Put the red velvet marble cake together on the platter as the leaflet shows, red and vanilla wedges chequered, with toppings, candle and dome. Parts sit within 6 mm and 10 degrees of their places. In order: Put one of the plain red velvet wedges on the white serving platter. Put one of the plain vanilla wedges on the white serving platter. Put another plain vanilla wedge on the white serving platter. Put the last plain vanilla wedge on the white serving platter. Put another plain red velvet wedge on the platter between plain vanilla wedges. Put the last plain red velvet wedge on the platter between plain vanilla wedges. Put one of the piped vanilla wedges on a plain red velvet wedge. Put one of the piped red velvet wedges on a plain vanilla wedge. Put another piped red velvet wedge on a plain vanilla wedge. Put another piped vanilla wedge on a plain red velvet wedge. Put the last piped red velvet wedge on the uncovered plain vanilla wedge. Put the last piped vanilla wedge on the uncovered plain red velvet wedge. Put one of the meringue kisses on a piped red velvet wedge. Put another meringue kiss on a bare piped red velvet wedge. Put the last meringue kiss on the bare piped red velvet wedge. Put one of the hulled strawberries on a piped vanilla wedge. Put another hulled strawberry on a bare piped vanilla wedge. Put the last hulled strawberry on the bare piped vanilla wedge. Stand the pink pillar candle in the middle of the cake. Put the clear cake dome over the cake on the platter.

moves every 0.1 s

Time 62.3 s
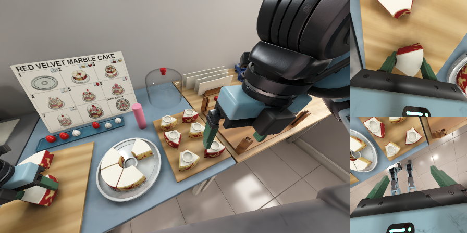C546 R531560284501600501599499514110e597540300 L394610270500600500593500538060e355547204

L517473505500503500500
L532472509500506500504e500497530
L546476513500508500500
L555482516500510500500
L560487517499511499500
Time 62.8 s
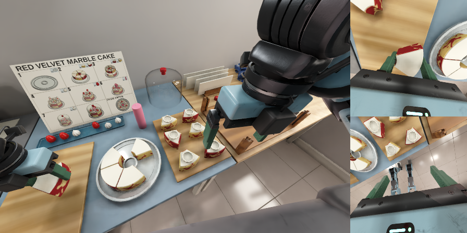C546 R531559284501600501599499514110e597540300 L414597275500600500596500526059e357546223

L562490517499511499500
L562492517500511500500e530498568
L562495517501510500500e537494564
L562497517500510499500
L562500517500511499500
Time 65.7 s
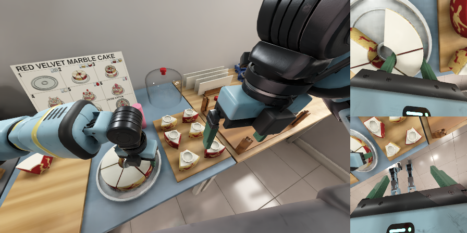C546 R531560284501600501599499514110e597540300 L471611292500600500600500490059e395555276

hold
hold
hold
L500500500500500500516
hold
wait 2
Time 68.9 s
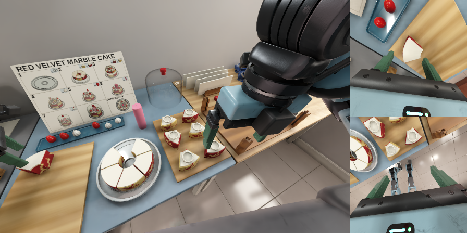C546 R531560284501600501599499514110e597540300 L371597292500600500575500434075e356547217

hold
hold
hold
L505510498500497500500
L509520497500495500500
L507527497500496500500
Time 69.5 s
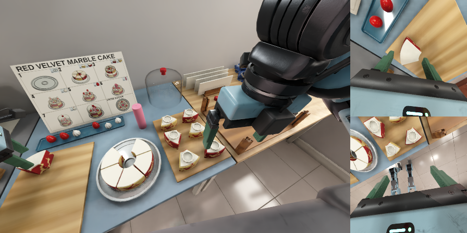C546 R531560284501600501599499514110e597540300 L372601292500600500577500436075e356547217

L503527499
L501521500
L500513500
L500506500
hold
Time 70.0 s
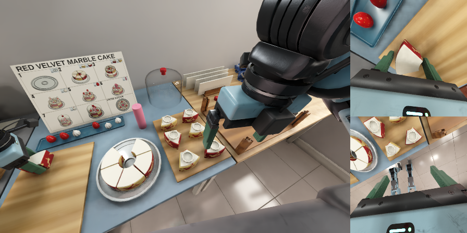C546 R531560284501600501599499514110e597540300 L373611291500600500578500438075e356549217

hold
L500500500500500500479
hold
hold
hold
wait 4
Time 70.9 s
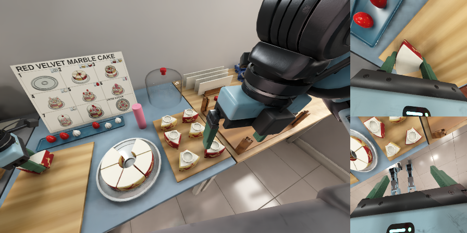C546 R531560284501600501599499514110e597540300 L373611291500600500578500438060e356549217

L500498500
L503487501500501500493
L510476502500502500500
L524472505500504500504
L538474509500507500500
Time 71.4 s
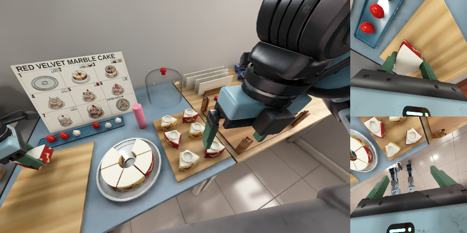C546 R531560284501600501599499514110e597540300 L381602293500600500576500434059e356548219

L550479512500509500500e506494530
L557484513500510500500
L560488513500511500500
L560491513500511500500
L561494513500511500500
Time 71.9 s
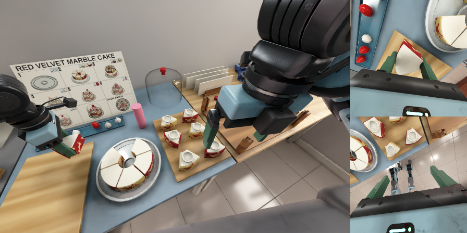C546 R531559284501600501599499514110e597540300 L412594300499600500561501421059e362547239

L561496514500511499500e525498546
L561499514500512499500e529498546
L559501513500511500500e532500544
L554503511500510500500e531502538
L544502510500508500500
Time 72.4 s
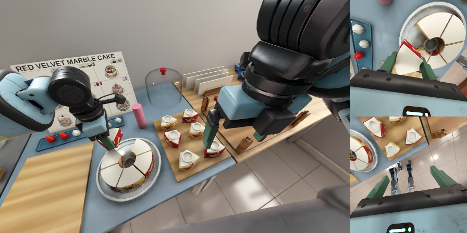C546 R531560284501600501599499514110e597540300 L443594307500600500544500410059e378547263

L529503507500505500500
L516502504500503499500
L507501501
L502500500
hold
hold
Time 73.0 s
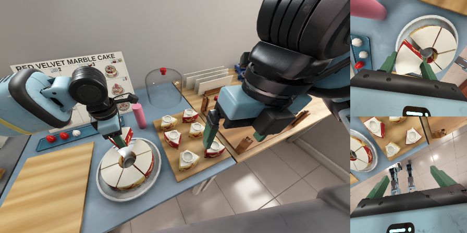C546 R531560284501600501599499514110e597540300 L450595309500600500541500409059e384547269

hold
L500506499500501500500
L501513498
L502522498
L501527498
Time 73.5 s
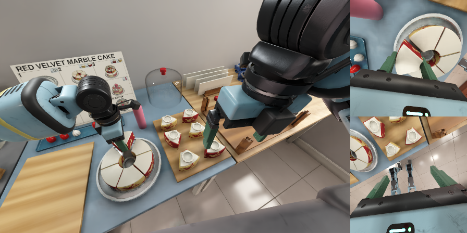C546 R531560284501600501599499514110e597540300 L450602308500600499540499408059e384550268

L502525496
L502521495
L502516496
L501509498
hold
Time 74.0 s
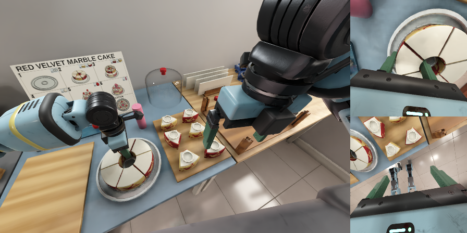C546 R531560284501600501599499514110e597540300 L451611306500600500540500408059e384556268

L500501500
hold
hold
hold
L500501500500500500515
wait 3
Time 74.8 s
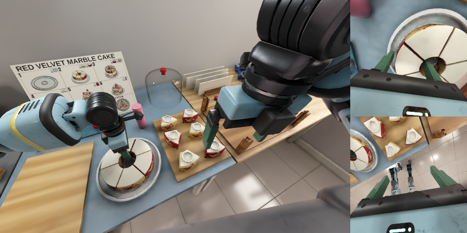C546 R531560284501600501599499514110e597540300 L451611306500600500540500408074e384556268

L500493500e500492501
L500480500
L504468504
L510459509500499500500
L519459517500498501500
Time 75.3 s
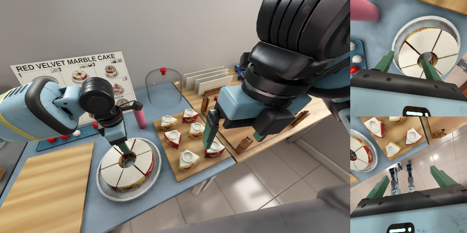C546 R531560284501600501599499514110e597540300 L453599308500600500540500408074e386549270

L530464527500497501500
L539473535500497500500
L542482539500497500500e549486526
L543494540500496500500e554490524
L543507540500496500500e555499519
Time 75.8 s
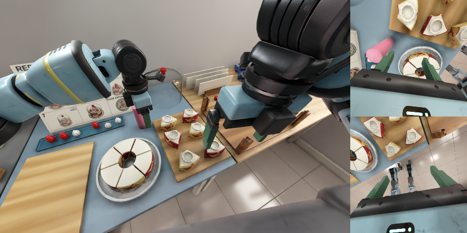C546 R531560284501600501599499514110e597540300 L470586324499600499545500411074e410541283

L540516537501497500500e552505514
L533519531501497500500e544506508
L524516523
L514510514501499500500
L506506507
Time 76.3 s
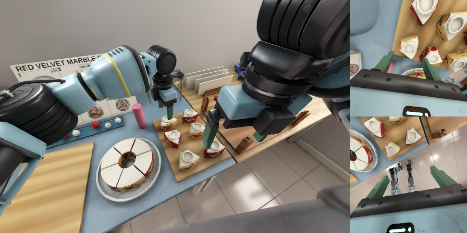C546 R531560284501600501599499514110e597540300 L488593341499600499550500413074e433543288

L502503503
hold
hold
hold
hold
L501511500500496500500
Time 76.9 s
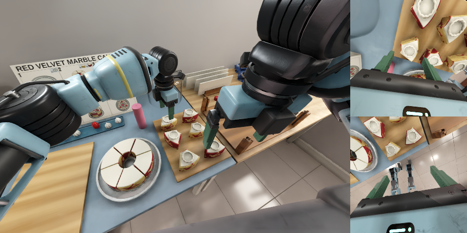C546 R531560284501600501599499514110e597540300 L489594342499600500550500413074e434544289

L503523499500494500500
L503530499500496500500
L501528500
L500521500
L500513500
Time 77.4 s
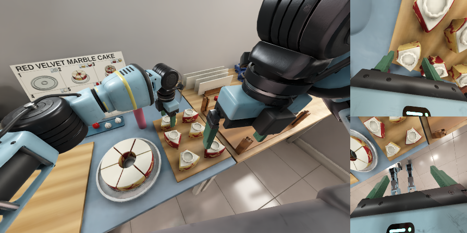C546 R531560284501600501599499514110e597540300 L490607341499600500555500416074e434551288

L500505500
hold
hold
L500500500500500499479
hold
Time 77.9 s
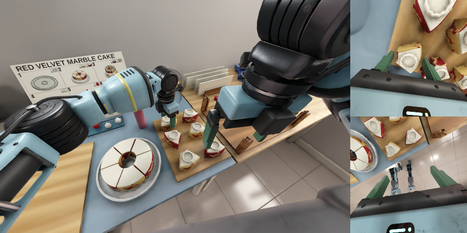C546 R531560284501600501599499514110e597540300 L490608341500600500555500416068e434552288

L500500500500500500500
hold
hold
hold
L499493499500500500493
L498482497500501500504
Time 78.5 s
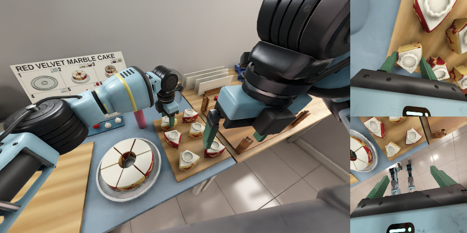C546 R531560284501600501599499514110e597540300 L490607341500600500555500416059e434552288

L493471489500506500500e485483500
L485464478500513500500e470481497
L476466467500519500500e456484492
L469473457500524500500e449489488
L465480451499527500500e447492484
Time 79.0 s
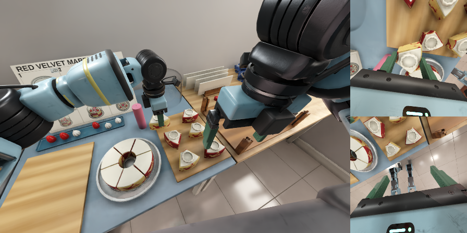C546 R531560284500600501599499514110e597540300 L480591327500600501530501405059e416544285

L465484450499528500500
L465485449499529501500
L465486450499529501500
L464487449499529501500
L465490449499529500500
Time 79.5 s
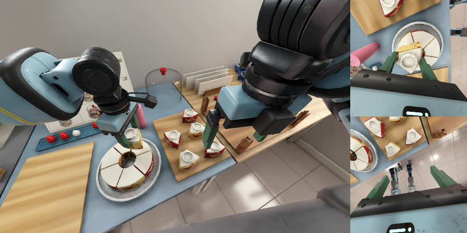C546 R531560284501600501599499514110e597540300 L462583300500600501478501403059e391542273

L467493452499527500500e462498469
L471496458499524501500e468497471
L478497469499518501500
L486499481499511500500
L493500490499506500500
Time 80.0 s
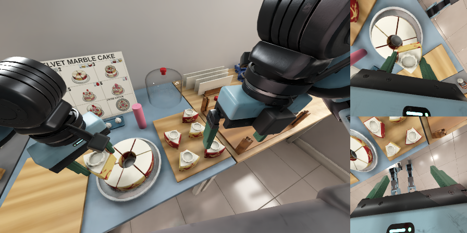C546 R531560284501600501599499514110e597540300 L448581281500600500443500418059e376542260

hold
hold
hold
hold
hold
L499509501500499500500
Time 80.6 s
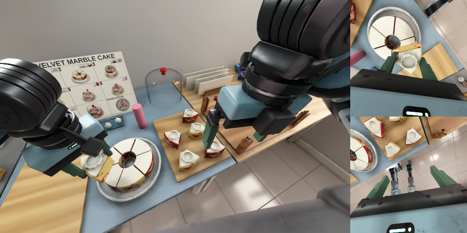C546 R531560284501600501599499514110e597540300 L448581280500600500442500419059e375542259

L499519501500498500500
L500525502
L501526502501499500500
L502523502
L501518501
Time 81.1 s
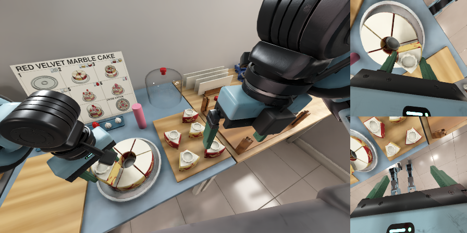C546 R531560284501600501599499514110e597540300 L448594281500600500443500418059e375549259

L501512501
L500507500
L500503500
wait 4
L500501500
L500502500
hold
hold
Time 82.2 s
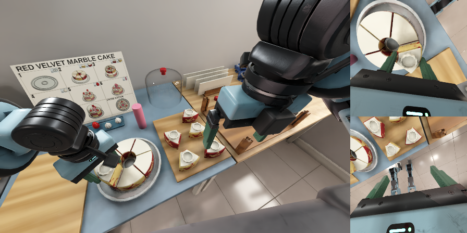C546 R531560284501600501599499514110e597540300 L448596281500600500443500418059e375551259

hold
hold
hold
L500500500
hold
hold
hold
L500500500500500500516
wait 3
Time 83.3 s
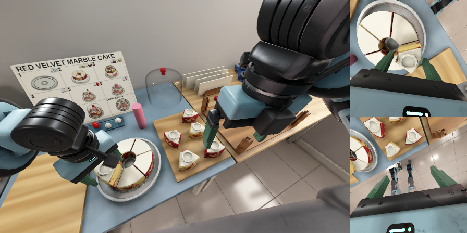C546 R531560284501600501599499514110e597540300 L448596281500600500443500418075e375551259

L501495501
L502483502
L507474505500501500500
L517475512
L529482522499502500500
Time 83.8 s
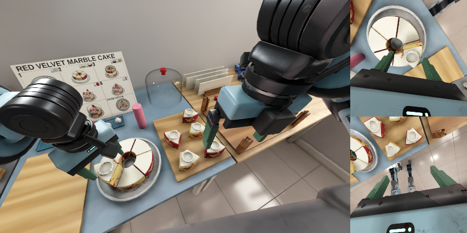C546 R531560284501600501599499514110e597540300 L451588284500600501443501418075e379546263

L541493532499504500500
L549503538500505500500e546498536
L551510539501505500500e551501533
L551514539501504500500e551504528
L550517538500504499500e551506523
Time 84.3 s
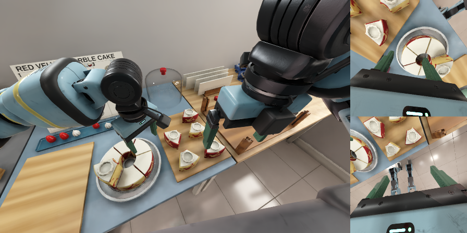C546 R531560284501600501599499514110e597540300 L476589303500600500436499423075e404546281

L548518537500504499500
L543516533501504500500
L534513526501503500500
L522508517
L511505509501501499500
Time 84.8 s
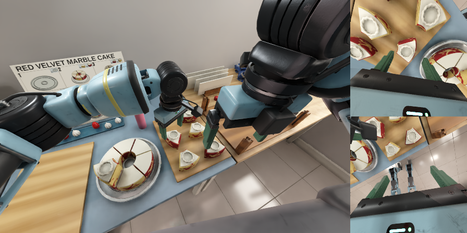C546 R531560284501600501599499514110e597540300 L496596318500600499432499427075e427548288

hold
L500501502
hold
hold
hold
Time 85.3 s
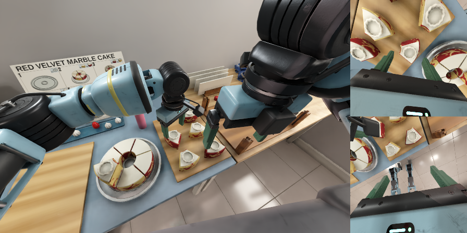C546 R531560284501600501599499514110e597540300 L497597320500600500431500427075e428549288

L500512499
L500524498
L500529498
L499527500e499511499
L500521500
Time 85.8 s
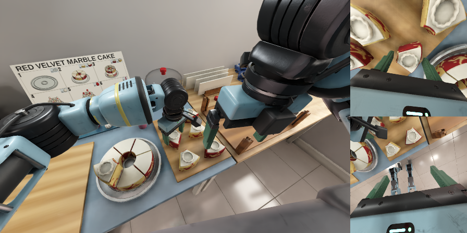C546 R531560284501600501599499514110e597540300 L497609319500600500431500427075e427554287

L500513500
L500506500
hold
hold
hold
L500500500500501500479
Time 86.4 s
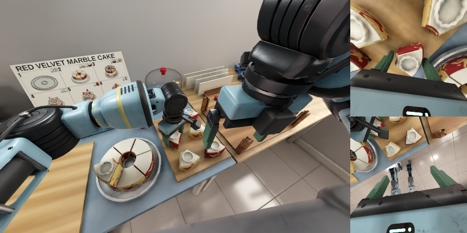C546 R531560284501600501599499514110e597540300 L497611319500600500431500427075e427556287

hold
L500500500500500500500
hold
L499493499
L496481498500502500493
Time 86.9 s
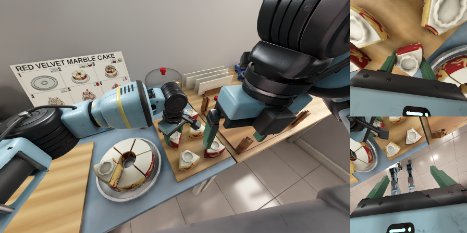C546 R531560284501600501599499514110e597540300 L497610319500600500431500428059e427555287

L486471494501507500504
L472467488501513500500
L459468483500518500500
L451472479499522501500e451485485
L447476477499524501500e448486480
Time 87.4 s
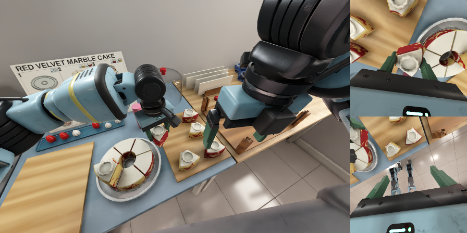C546 R531560284501600501599499514110e597540300 L481594312500600501414501448059e409548283

L445478476499525501500e449489476
L444480476499526500500e449494471
L443483475499526500500e451493466
L447487477500524501500
L454493480500521501500
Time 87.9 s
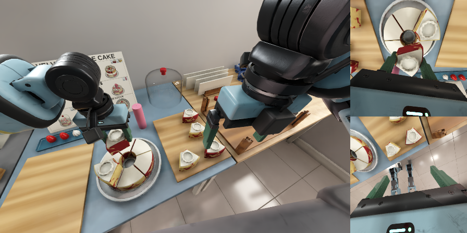C546 R531560284501600501599499514110e598540300 L451584299500600501400500492059e383544267

L464498484499517500500
L478500490499511500500
L489500496500505501500
L496500499
hold
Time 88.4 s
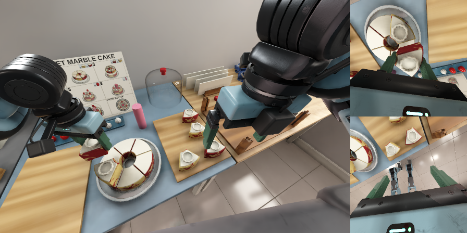C546 R531560284501600501599499514110e597540300 L440584294500600501401500510059e374545258

hold
hold
hold
L499506502500502500500
L499513503500503500500
L500522502
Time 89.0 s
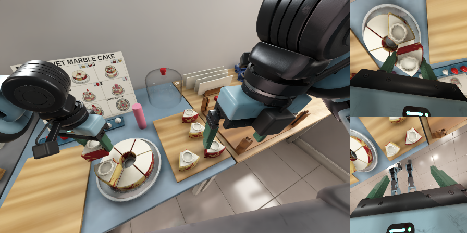C546 R531560284501600501599499514110e597540300 L440587295499600500401499512059e374546258

L502528501
L505528499
L507524499500500499500
L505516499
L502510500
